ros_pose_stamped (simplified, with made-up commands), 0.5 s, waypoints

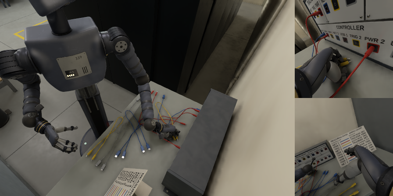R 314 -116 242, 22 86 -46, 97 -14 20, 96, tips 15 -12 123, 21 106 124, 4 106 125, -13 107 122, -28 104 102. L 450 410 1, 38 19 -90, 4 -98 -19, 11, tips 17 -29 106, 18 -66 107, 6 -44 74, -10 -40 66, -22 -39 59. Base. Camera 777 26 979, -56 30 -77, 44 90 3
right_pose: {position: {x: 0.3144, y: -0.1156, z: 0.2424}, orientation: {x: -0.611, y: -0.597, z: -0.443, w: 0.271}}
right_gripper: {position: 0.0960}
right_thumb: {thumb_x: 0.0150, thumb_y: -0.0121, thumb_z: 0.1230}
right_index: {index_x: 0.0211, index_y: 0.1057, index_z: 0.1242}
right_middle: {middle_x: 0.0040, middle_y: 0.1064, middle_z: 0.1253}
right_ring: {ring_x: -0.0125, ring_y: 0.1068, ring_z: 0.1216}
right_little: {little_x: -0.0282, little_y: 0.1044, little_z: 0.1022}
left_pose: {position: {x: 0.4502, y: 0.4097, z: 0.0006}, orientation: {x: -0.976, y: -0.001, z: -0.197, w: 0.097}}
left_gripper: {position: 0.0113}
left_thumb: {thumb_x: 0.0175, thumb_y: -0.0287, thumb_z: 0.1060}
left_index: {index_x: 0.0175, index_y: -0.0663, index_z: 0.1073}
left_middle: {middle_x: 0.0060, middle_y: -0.0436, middle_z: 0.0741}
left_ring: {ring_x: -0.0096, ring_y: -0.0400, ring_z: 0.0660}
left_little: {little_x: -0.0215, little_y: -0.0388, little_z: 0.0594}
base: {forward: 0.0000, left: 0.0000, turn_left: 0.000}

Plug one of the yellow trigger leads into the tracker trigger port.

right_pose: {position: {x: 0.3148, y: -0.1154, z: 0.2422}, orientation: {x: -0.611, y: -0.597, z: -0.443, w: 0.272}}
right_thumb: {thumb_x: 0.0149, thumb_y: -0.0120, thumb_z: 0.1231}
right_index: {index_x: 0.0211, index_y: 0.1056, index_z: 0.1243}
right_middle: {middle_x: 0.0039, middle_y: 0.1063, middle_z: 0.1253}
right_ring: {ring_x: -0.0126, ring_y: 0.1067, ring_z: 0.1216}
right_little: {little_x: -0.0282, little_y: 0.1043, little_z: 0.1022}
left_pose: {position: {x: 0.4507, y: 0.4088, z: -0.0024}, orientation: {x: -0.976, y: -0.001, z: -0.196, w: 0.095}}
left_gripper: {position: 0.0062}
left_thumb: {thumb_x: 0.0174, thumb_y: -0.0325, thumb_z: 0.1068}
left_index: {index_x: 0.0176, index_y: -0.0624, index_z: 0.1084}
left_middle: {middle_x: 0.0057, middle_y: -0.0437, middle_z: 0.0733}
left_ring: {ring_x: -0.0096, ring_y: -0.0400, ring_z: 0.0657}
left_little: {little_x: -0.0214, little_y: -0.0388, little_z: 0.0595}
